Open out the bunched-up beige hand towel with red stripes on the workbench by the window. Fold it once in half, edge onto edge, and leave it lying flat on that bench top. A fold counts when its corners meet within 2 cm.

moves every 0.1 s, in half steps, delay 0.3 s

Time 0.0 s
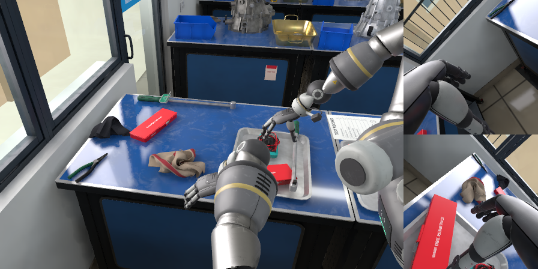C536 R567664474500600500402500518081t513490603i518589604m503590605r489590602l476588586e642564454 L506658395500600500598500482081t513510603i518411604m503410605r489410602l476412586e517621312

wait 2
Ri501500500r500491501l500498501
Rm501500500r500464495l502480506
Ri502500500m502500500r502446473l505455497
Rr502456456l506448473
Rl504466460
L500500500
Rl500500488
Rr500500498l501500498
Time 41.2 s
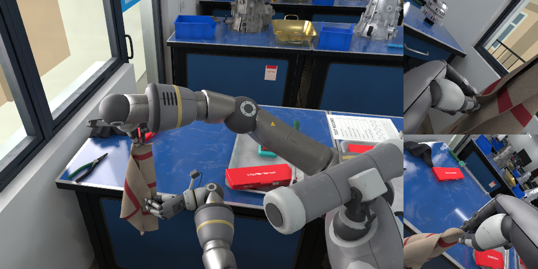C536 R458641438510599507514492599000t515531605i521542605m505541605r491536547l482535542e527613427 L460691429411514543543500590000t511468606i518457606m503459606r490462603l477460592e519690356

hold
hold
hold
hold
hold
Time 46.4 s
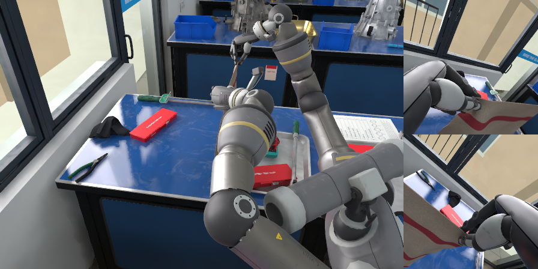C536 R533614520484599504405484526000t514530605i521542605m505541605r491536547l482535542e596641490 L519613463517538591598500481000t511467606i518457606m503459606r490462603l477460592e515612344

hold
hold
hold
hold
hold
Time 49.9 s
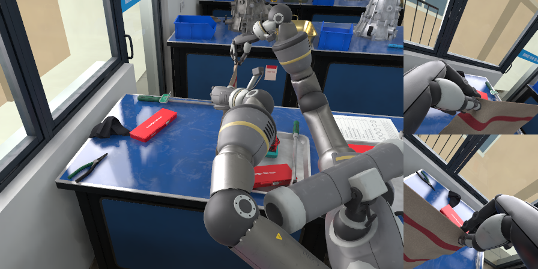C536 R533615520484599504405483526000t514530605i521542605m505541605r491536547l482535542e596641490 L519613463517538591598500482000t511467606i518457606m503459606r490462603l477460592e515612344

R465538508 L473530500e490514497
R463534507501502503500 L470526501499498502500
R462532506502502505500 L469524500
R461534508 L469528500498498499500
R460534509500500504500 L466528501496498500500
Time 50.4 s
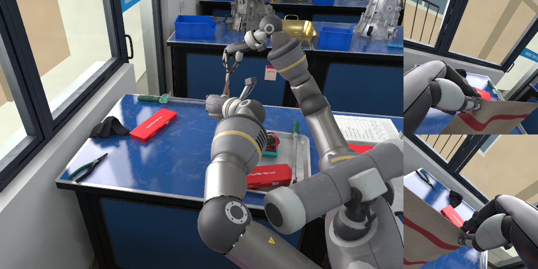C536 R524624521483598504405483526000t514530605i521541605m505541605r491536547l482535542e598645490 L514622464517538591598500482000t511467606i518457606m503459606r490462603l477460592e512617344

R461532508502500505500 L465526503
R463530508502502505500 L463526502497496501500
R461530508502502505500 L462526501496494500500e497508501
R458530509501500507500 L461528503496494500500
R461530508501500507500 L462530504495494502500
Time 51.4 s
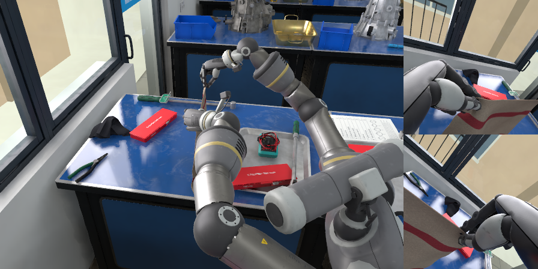C536 R504640525472596507407472525000t514530605i521541605m505541605r491536547l482535542e596648491 L496637467511545588599500488000t511467606i518458606m503459606r490462603l477460592e510625347

R456534508501500507500 L458544504494496499500e493538510
R454536507501500507500 L459546502494494499500
R452540508503500508500 L458548504496494500500
R452540508502500510500e480502499 L458546504495494502500
R450542507502500510500e477504498 L459548502495496502500
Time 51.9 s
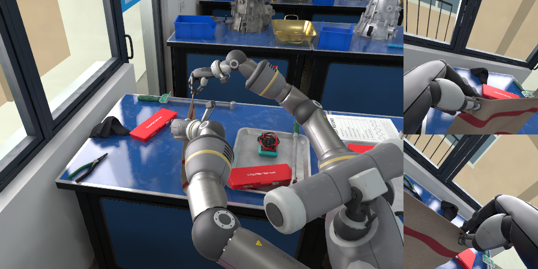C536 R493647527466594509410465525000t514530606i521541605m505541605r491536547l482535542e593650491 L487647469508549587600500491000t511468606i518458606m503459606r490462603l477460592e509632350

R447542508503500508500 L458550504496496500500
R446548507503500508500 L458550504494494499500
R446546507502500510500 L458550504493494501500e504544520
R450542507502500510500 L461548503495494502500
R457536506t500517494 L463542502496496500500
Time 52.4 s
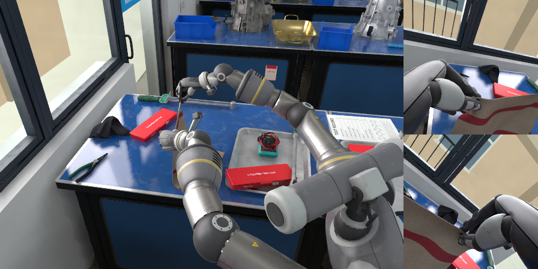C536 R479659529458590511413457523000t514530606i521541605m505541605r491536547l482535542e584653490 L475660471504554584600500495000t511468606i518458605m503459606r490462603l477460592e510641356

R468526507502502505500 L472532502496496500500
R483514503 L485520499
hold
hold
hold
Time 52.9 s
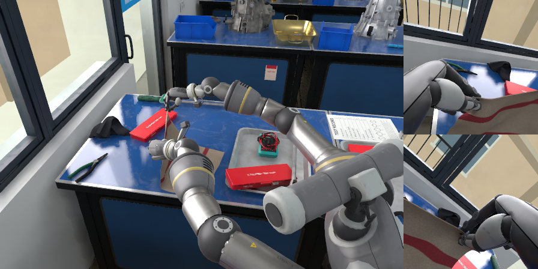C536 R467668531453587513416451523000t514530606i521541605m505541605r491536547l482535542e576657488 L467670473501558582600500499000t511468606i518458605m503459606r490462603l477460592e513648361

hold
hold
hold
R500500500
hold
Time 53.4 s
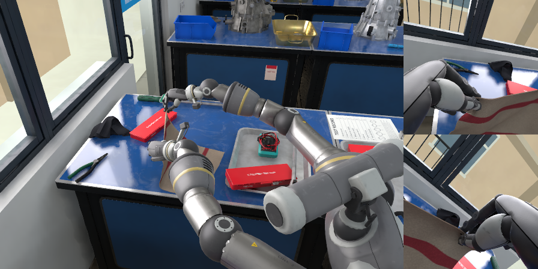C536 R467669531453587513416451523000t514530606i521541605m505541605r491536547l482535542e576657488 L467671473501558582600500499000t511468606i518458605m503459606r490462603l477460592e513648361

hold
hold
hold
hold
hold
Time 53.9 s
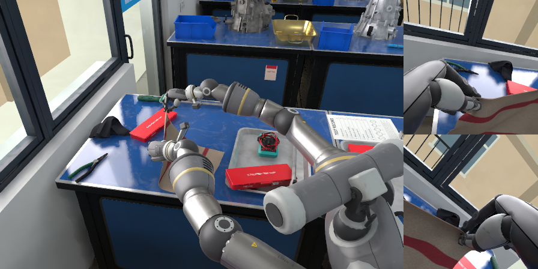C536 R467669531452587513416451523000t514530606i521541605m505541605r491536547l482535542e576657488 L467671473501558582600500499000t511468606i518458605m503459606r490462603l477460592e513648361

R491496509 L501502503509506500500
R481494515 L506500510519512498500
R476494517 L508500515524514496500
R475492519 L512498517528516498500
R477490520 L512496517528516498500
R479492516 L507500512523514498500
R488496510 L504502506514508498500
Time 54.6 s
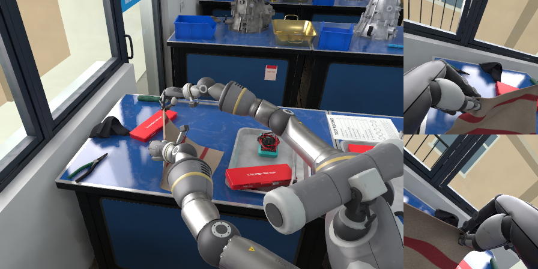C536 R463668534453587513416451523000t514530606i521541605m505541605r491536547l482535542e568656485 L469669476509545589600499490000t511468606i518458606m503459606r490462603l477460592e511653359

hold
hold
hold
hold
hold
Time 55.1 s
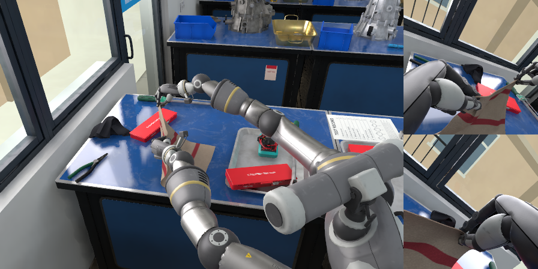C536 R459666536452587513416451523000t514530606i521541605m505541605r491536547l482535542e562655483 L471668479517533593598500482000t511467606i518456606m503459606r490462603l477460592e512657360

hold
hold
R515506496 L490508488496498500500
R530514488 L481512480493496501500
R543518481499500497500e570506525 L477516473489494504500e486490482
R545524475e574502522 L476522471487492505500
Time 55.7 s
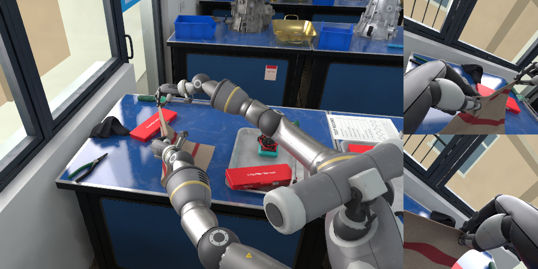C536 R460667536453587513416451523000t514530606i521541605m505541605r491536547l482535542e564656484 L470669478516534593599500483000t511467606i518456606m503459606r490462603l477460592e512657359

R548530479499498497500 L481526475481492506500
R547538485 L493532483478492509500
R548542488497500496500 L506536487474492512500
R549540486498500495500 L516534490471492515500e503506504
R554534486498500495500 L527528491470496516500e503504504
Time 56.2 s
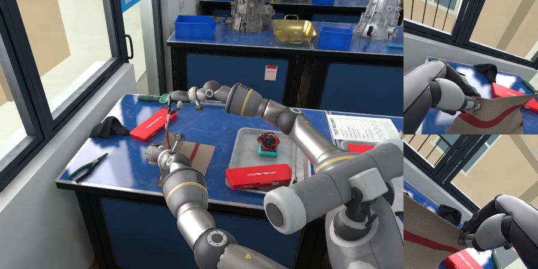C536 R471672531454588513415452523000t514530606i521541605m505541605r491536547l482535542e579657489 L466674473509545589599502488000t511467606i518457606m503459606r490462603l477460592e510655357

R558532486496500494500 L533526492470498516500e503502504
R558532486497500492500 L536524491473500518500e502506501
R554534484497500492500 L538528490478502518500e500508500
R549538486 L538532490481502515500e499516497
R544542488498498495500 L538536490486502515500e497530496
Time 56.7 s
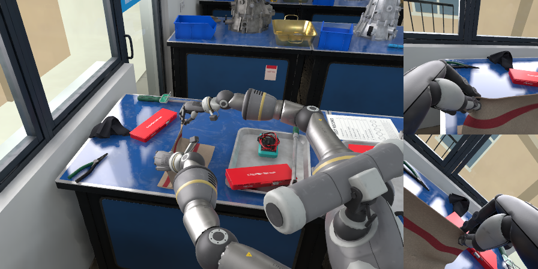C536 R487683527459590512413457524000t514530606i521541605m505541605r491536547l482535542e598655491 L473683470496569572598516490000t511467606i518458606m503459606r490462603l477460592e511655358

R539544488498498495500 L537540492489502517500e500544496
R537544487498500495500 L536540491489502517500e503542495
R536538491498500495500 L536534491491502514500e504538495
R530534492 L529528492494502513500e504536495
R516522494497500496500 L515518496497502507500e502524496
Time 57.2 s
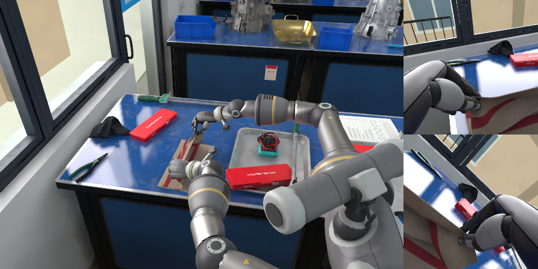C536 R498694524463592511411461524000t514530606i521541605m505541605r491536547l482535542e609652490 L483694467486577562595529485000t511467606i518458605m503459606r490462603l477460592e511664357

hold
hold
hold
R503500499
hold
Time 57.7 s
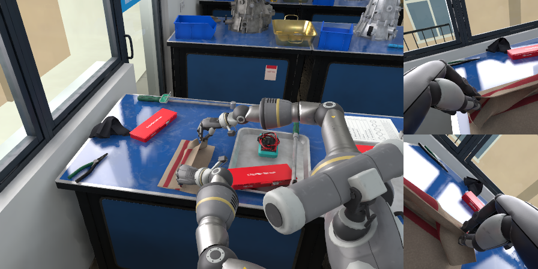C536 R502698523465593509410463525000t514530606i521541605m505541605r491536547l482535542e611651490 L487698466482578560593534483000t511467606i518458605m503459606r490462603l477460592e511669357

R496490500 L496490500504500497500
R486472502501500503500 L488474501511502492500
R478454505 L477458502518504486500
R472440507501500503500 L470444503522504482500
R468434507500500504500 L468438502523504480500e486470484
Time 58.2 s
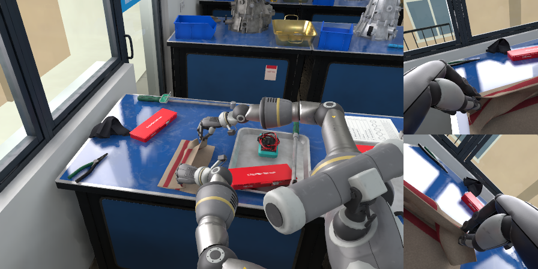C536 R501695523464593510411463525000t514530606i521541605m505541605r491536547l482535542e611651490 L486695467485576563593532484000t511467606i518458605m503459606r490462603l477460592e511668356

R467434508502500505500 L467436504525504481500e486458484
R466434510 L467438504526502479500e486458487
R464436509501500503500 L466442506526502479500e491466491
R460440509502500505500 L459444507526498479500e495468496
R456442512502500505500 L457444506528494478500e499470502
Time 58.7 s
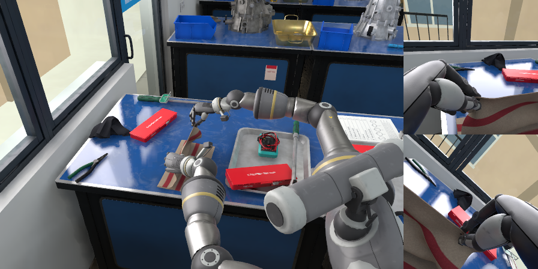C536 R492678525461591510412460524000t514530606i521541605m505541605r491536547l482535542e604653491 L478678468499562578597518486000t511467606i518458606m503459606r490462603l477460592e507661352

R454454513502500505500 L459454507528494480500e502478505
R452466512 L459468507524494483500e505486509
R453484510501500503500 L463486507521494488500e506500510
R455500511502500505500 L469502505517496493500
R455514511 L471518504512498497500
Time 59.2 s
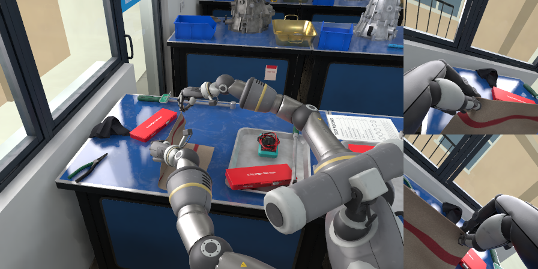C536 R480664528457590511413456524000t514530606i521541605m505541605r491536547l482535542e589655490 L468665471506541591600502493000t511467606i518458606m503459606r490462603l477460592e508654353

R455522509503502504500 L472524502513500500500
R455524509502502505500 L472526502513500500500
R455526509e455504487 L474526503512500499500
R472526507501500503500 L479528503510500498500
R495524502 L487528500507500499500
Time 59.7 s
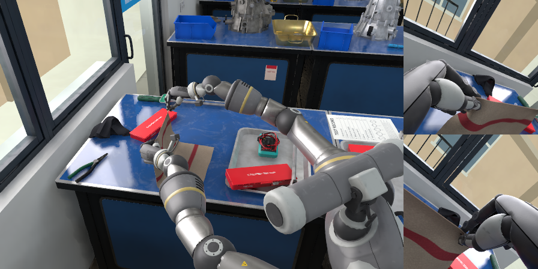C536 R467667530454588512415452523000t514530606i521541605m505541605r491536547l482535542e576658488 L460668473506528596600500494000t511467606i518458606m503459606r490462603l477460592e510660356

R517526497500500500500 L496526498
R529524494499500497500 L502526496
R534524494 L504524497
R532522493499500497500 L504522497
R522516495499500497500 L503516499
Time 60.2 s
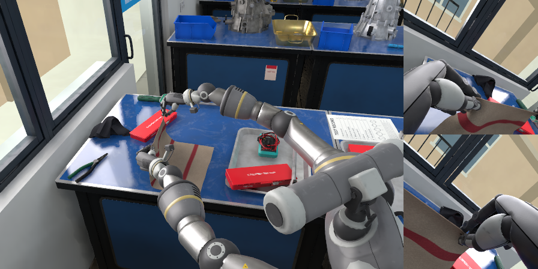C536 R466674530453588513416452523000t514530606i521541605m505541605r491536547l482535542e574659487 L457675473506523597600500494000t511467606i518458606m503459606r490462603l477460592e512665359

hold
hold
hold
hold
hold
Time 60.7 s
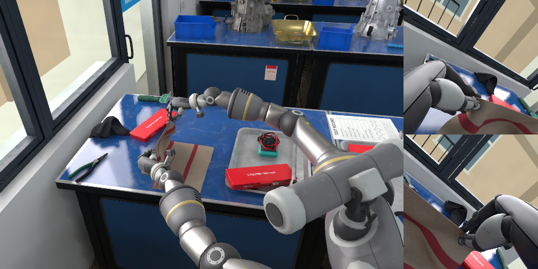C536 R471678529455589512415454524000t514530606i521541605m505541605r491536547l482535542e582659489 L458678473506523597600500494000t511467606i518458606m503459606r490462603l477460592e513669359

hold
hold
hold
hold
R509496495 L508498493492500503500
